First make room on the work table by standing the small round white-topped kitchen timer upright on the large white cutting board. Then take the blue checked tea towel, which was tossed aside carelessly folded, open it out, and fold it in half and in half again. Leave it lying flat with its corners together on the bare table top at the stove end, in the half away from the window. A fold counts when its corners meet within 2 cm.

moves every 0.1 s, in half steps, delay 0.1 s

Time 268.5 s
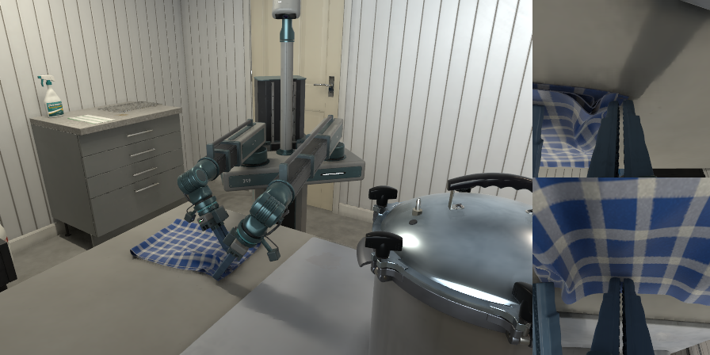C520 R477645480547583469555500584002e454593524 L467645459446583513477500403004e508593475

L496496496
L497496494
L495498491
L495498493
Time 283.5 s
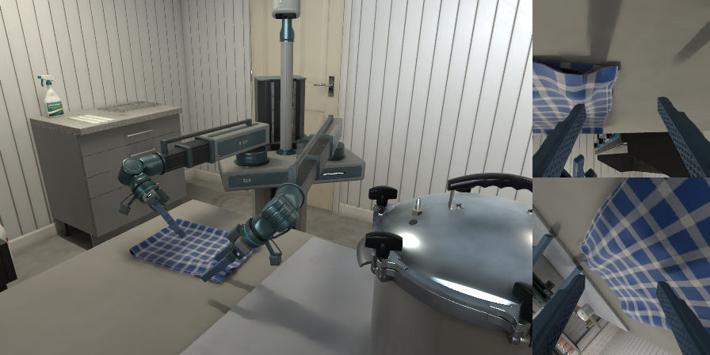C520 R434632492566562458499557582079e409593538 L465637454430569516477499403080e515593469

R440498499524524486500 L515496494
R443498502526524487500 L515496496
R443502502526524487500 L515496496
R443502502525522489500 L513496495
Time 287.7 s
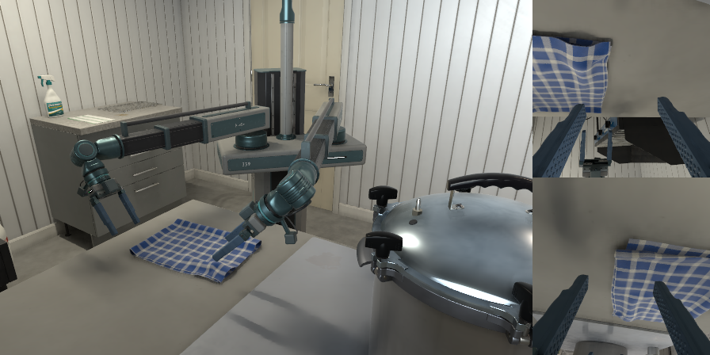C520 R399631492542587475542506591072e390576527 L472619450430569516477500403080e522576465

R508526505511488531500
R508522505511490529497
R508518505509490529500
R508514505509488531500
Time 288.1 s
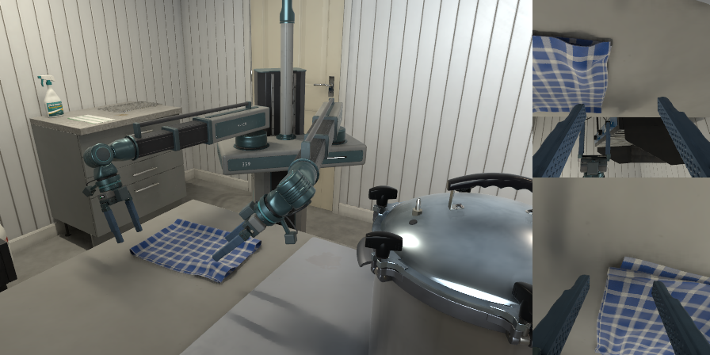C520 R400636493525595484534507594069e402576523 L472619450430569516477500403080e522576465

R508510503511488531500
R506506503509488529500
R506500503508492523500
R504498502504494517500
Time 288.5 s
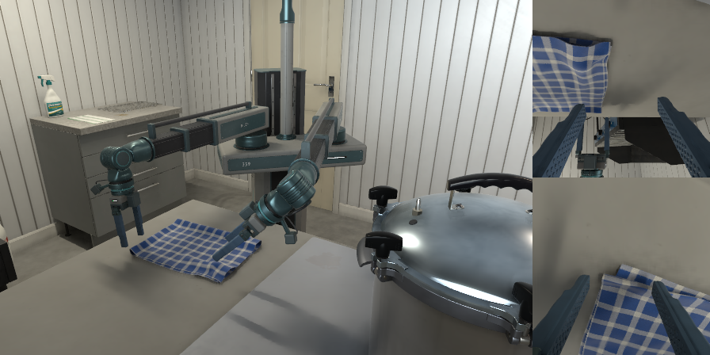C520 R402638493504600492523507597069e414576519 L472619450430569516477500403080e522576465

hold
hold
hold
R502496504500500500495
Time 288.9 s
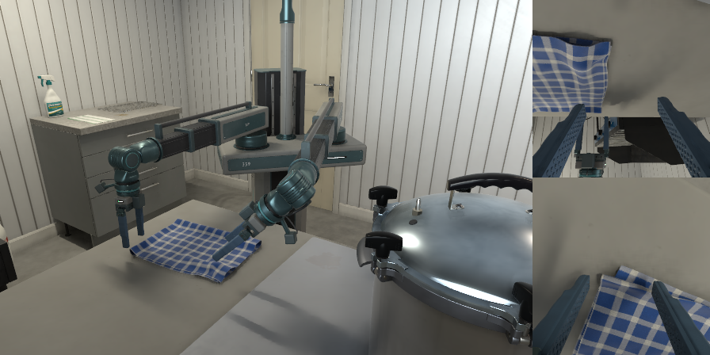C520 R402638493499600493521507598069e415576519 L472619450430569516477500403080e522576465

R501496506502500500500
R499496506
R499496506
hold
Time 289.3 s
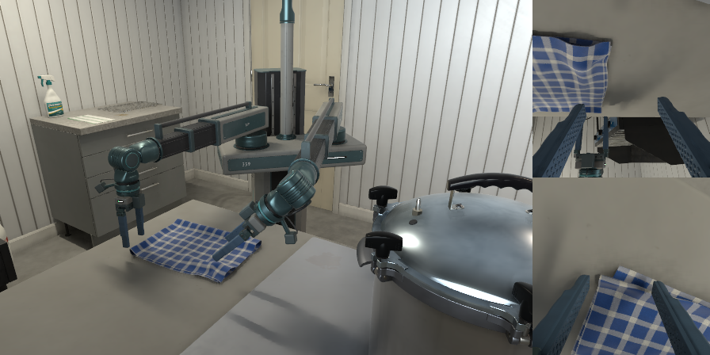C520 R402638494499600494521506598064e415576519 L472619450429569516477500403080e522576465

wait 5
R502498502 L502498502
R502506502e500510498 L502506502e500510500
R502520502e500524498 L502520502e500524500
R500532502e500536498 L500532502e500536500
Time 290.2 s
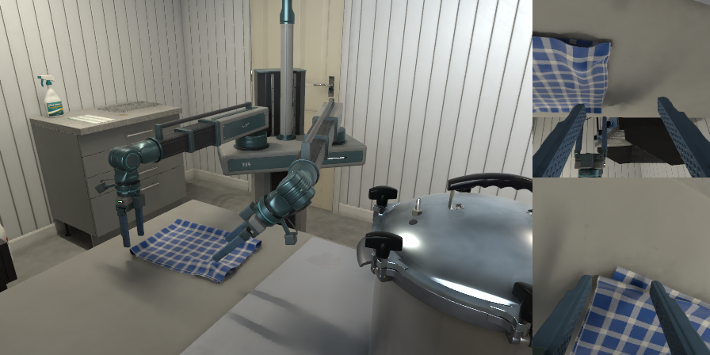C520 R402640494499600494521506598064e415578519 L472621450430569516477500403080e522578465

R500530500e500534498 L500530502e498534500
R502516502e500520498 L502516502e500520500
R502502502
hold
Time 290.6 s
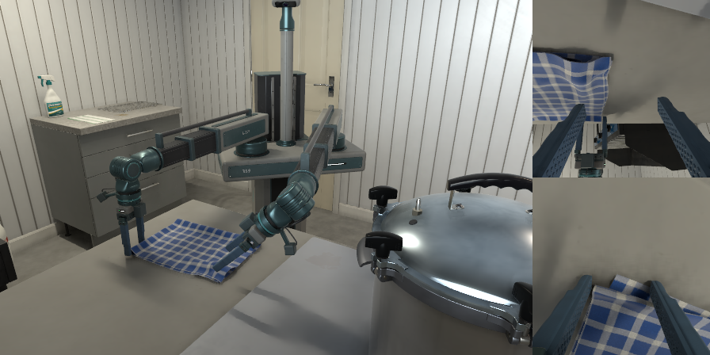C520 R402646494499600494521506598064e415583519 L472627450429569516477500403080e522583465

hold
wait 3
R502498502 L500498502
hold
hold
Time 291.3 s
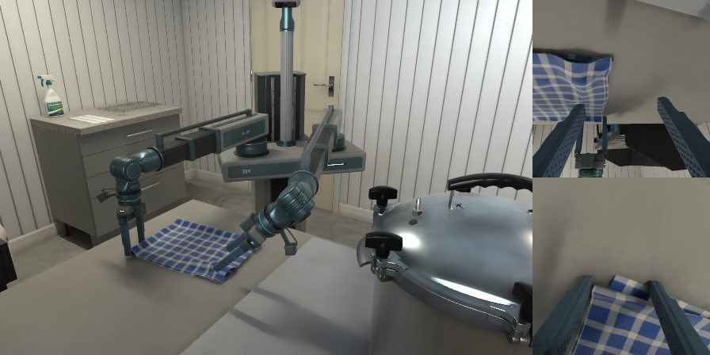C520 R402646494499600494521506598064e415583519 L472627450430569516477500403080e522583465

R502496502500500500497
R502496502500500500496
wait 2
R500496502500500500503
hold
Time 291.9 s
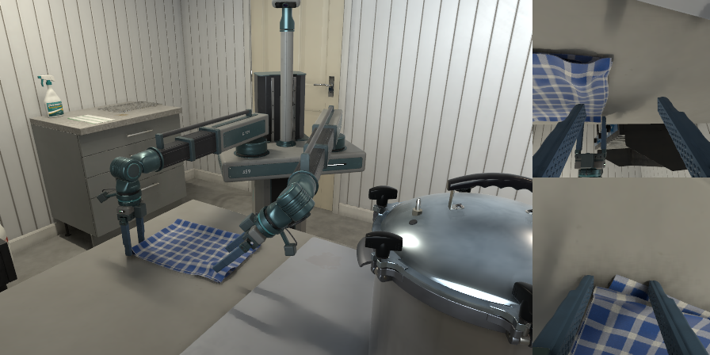C520 R402646494499600494521506598060e415583519 L472627450430569516477500403080e522583465

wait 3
L502498502
R502498502
hold
hold
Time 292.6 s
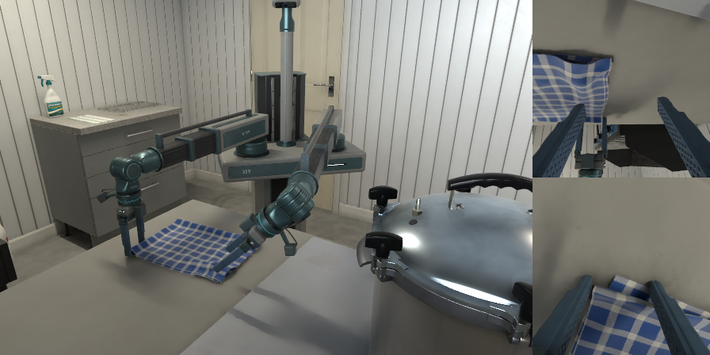C520 R402646494499600494521506598064e415583519 L472627450430569516477500403080e522583465

hold
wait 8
R502498500 L502498502
hold
hold
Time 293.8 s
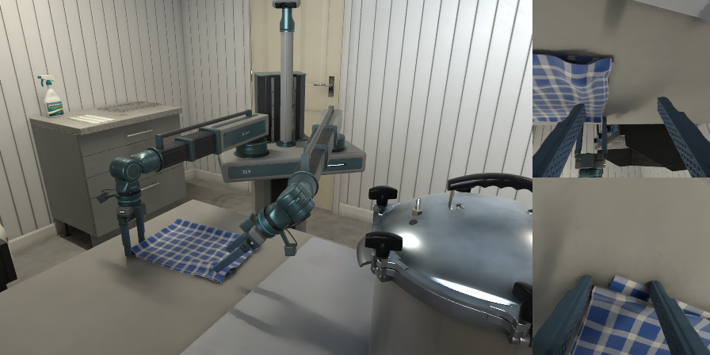C520 R402646494499600495521505598064e415584519 L472627451429569516477500403080e522584465

hold
R500498500498500502495
hold
hold
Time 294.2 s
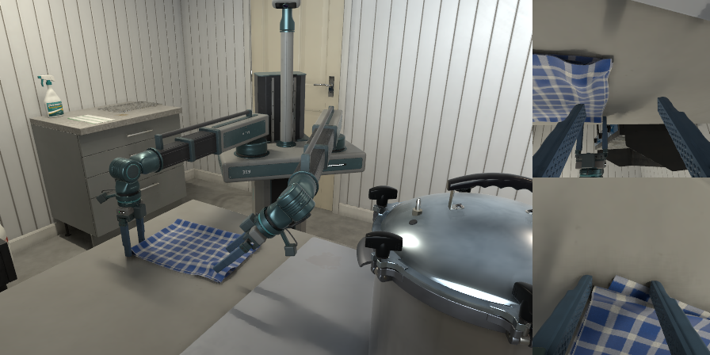C520 R402647494499600496521504598064e415584518 L472627450429569516477500403080e522584465

hold
hold
hold
hold
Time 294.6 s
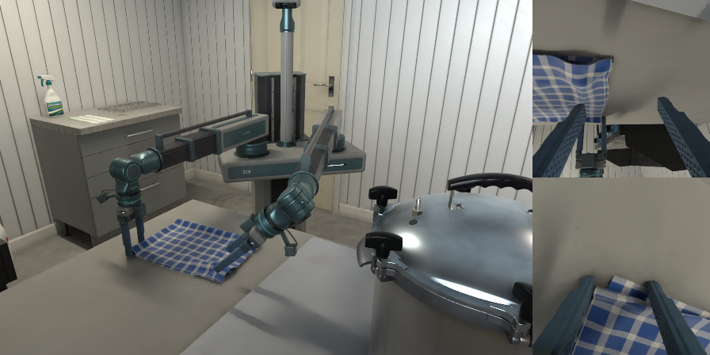C520 R402647494499600496521504598059e415584518 L472627450429569516477500403080e522584465

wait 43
R500498500496502502492
hold
hold
hold
R500498500498500502496
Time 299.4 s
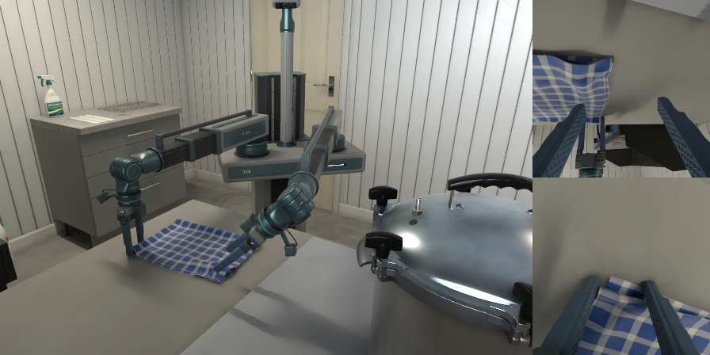C520 R402647494499600495522505598051e415584519 L472627450429569516477500403080e522584465

hold
hold
hold
R498496498496500500495
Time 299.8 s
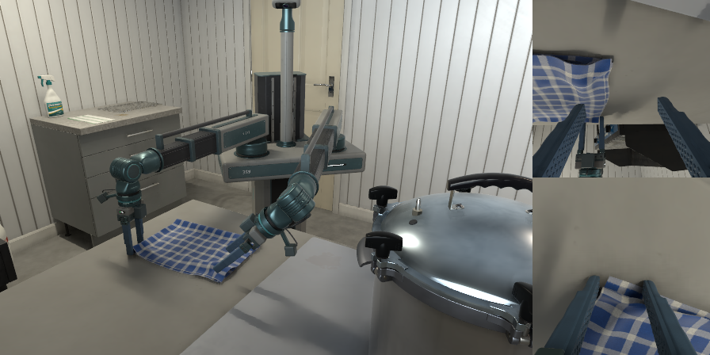C520 R402647494499600495522505598043e415584519 L472627450429569516477500403080e522584465

hold
R500496500498500502500
hold
hold
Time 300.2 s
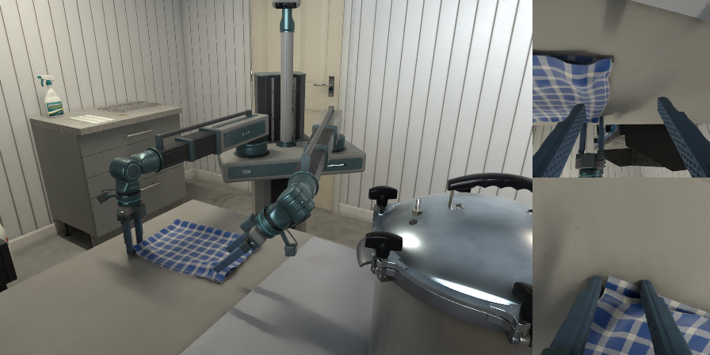C520 R401647494499600495522505598043e415584519 L472627450429569516477500403080e522584465

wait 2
R500492500 L500492502
R500490500 L500490502
R500490502 L502490502
hold
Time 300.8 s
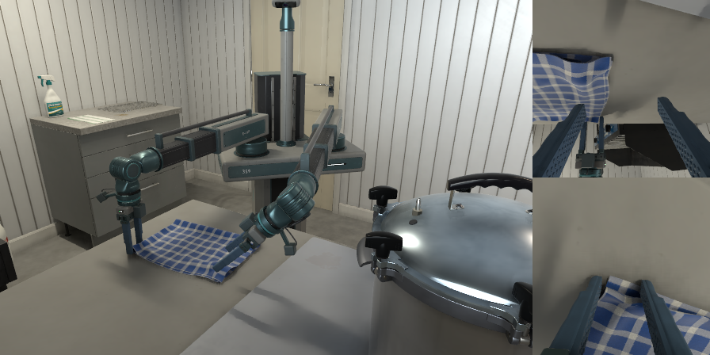C520 R401646494499600495522506597043e415583519 L472626450429569516477500403080e522583465

hold
hold
R502496502500498500510
R502496500500498500513
hold
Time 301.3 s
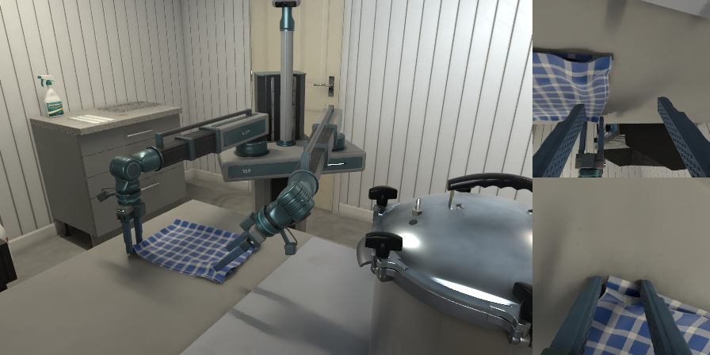C520 R401646494499600494521506598043e415583519 L472626450429569516477500403080e522583465

hold
hold
hold
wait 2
R502492500 L502492502
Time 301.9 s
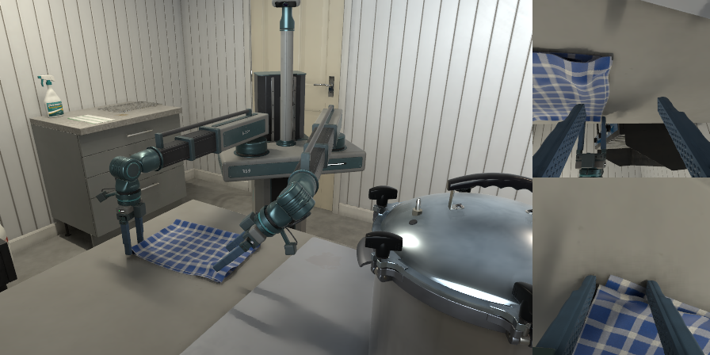C520 R401646494499600495521506598056e415583519 L472626450429569516477500403080e522583465

R502478500e500484500 L502478502e500484498
R502464502e500468502 L502464502e500468498
R502458502e500464502 L502458502e498464498
R500466502e500472502 L500466502e498472498
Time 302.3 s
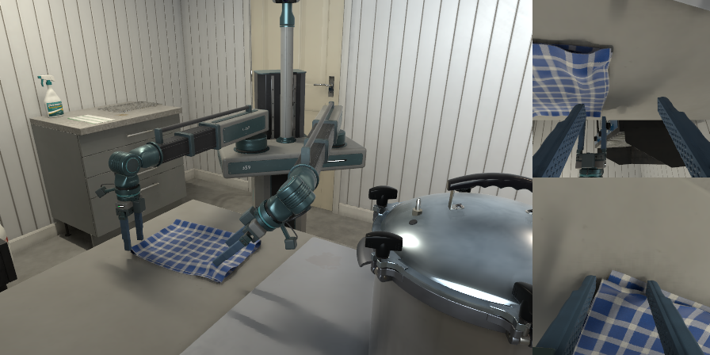C520 R401639494499600494521506598056e415577519 L472620450429569516477500403080e522577465

R500482502
hold
hold
hold
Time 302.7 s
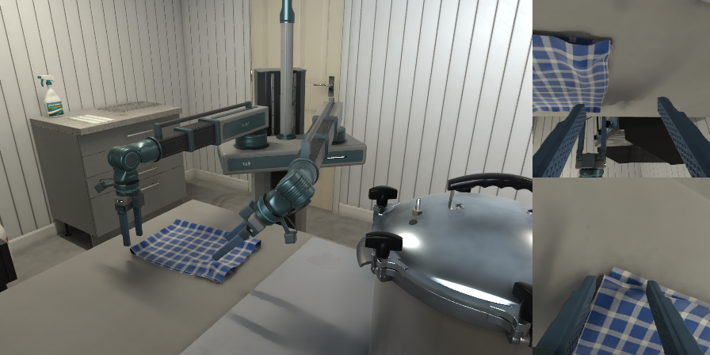C520 R401638494499600494521506598056e415575519 L472619450429569516477500403080e522575465

hold
R502490502 L502490502
R502478502e502484502 L502478502e500484498
R502464502e502468502 L502464502e500468498
R502450502e502460502 L502450502e502460498
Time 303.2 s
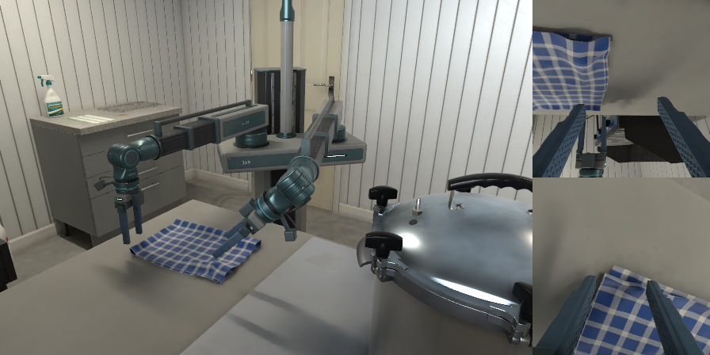C520 R401635494499600494521506598056e415572519 L472615450429569516477500403080e522572465

R502440502e502456502 L502440502e506456497
R502438502e502456502 L502440502e506456497
R502440502e500458502 L502444502e502458498
R500442502e500458502 L502448502e500458498
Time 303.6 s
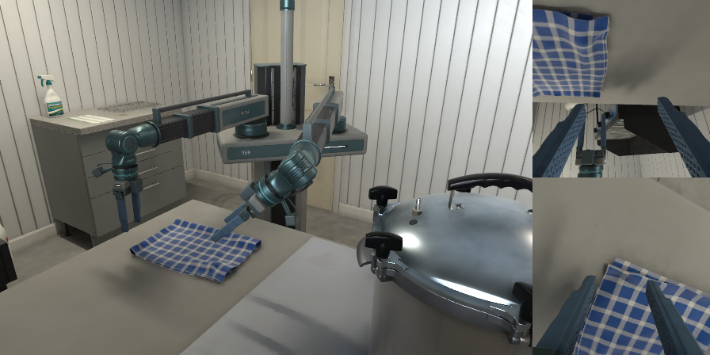C520 R401623494499600494521506598056e415562519 L472603450428568517477500403080e523562465

R500450502e500458500 L502456502e496458500
R502464502e500470500 L502472502e494470499
L500488502
hold
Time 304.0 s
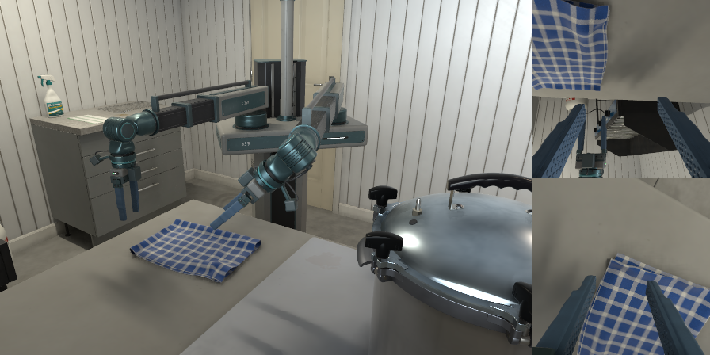C520 R401618494499600494521506598056e415555519 L472599450430569516477500403080e522555465

hold
hold
hold
R485496512498500500518
R467496525498500500524
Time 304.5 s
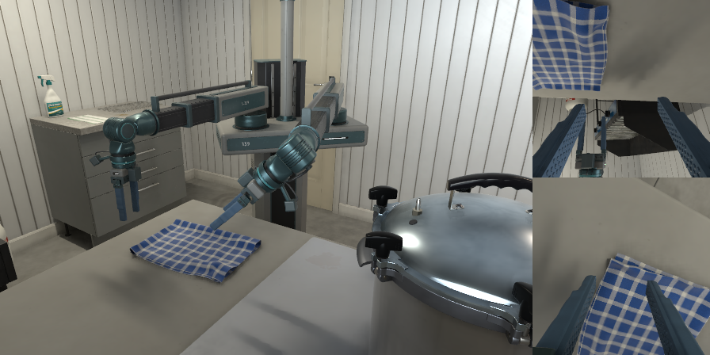C520 R400618495499600494521506598056e414555520 L472599450430569516477500403080e522555465

R463496530
R467496529
R480496518
hold
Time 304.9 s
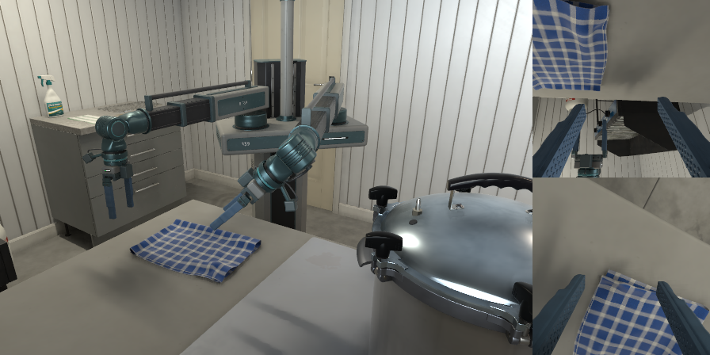C520 R393618500499600494521506598080e408555525 L472599450430569516477500403080e522555465

hold
hold
L502496502
hold
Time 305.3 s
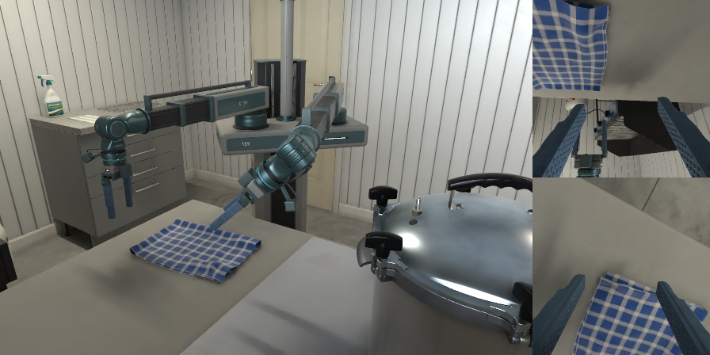C520 R393618500499600494521506598080e408555525 L472599450430569516477500403080e522555465

hold
hold
hold
hold
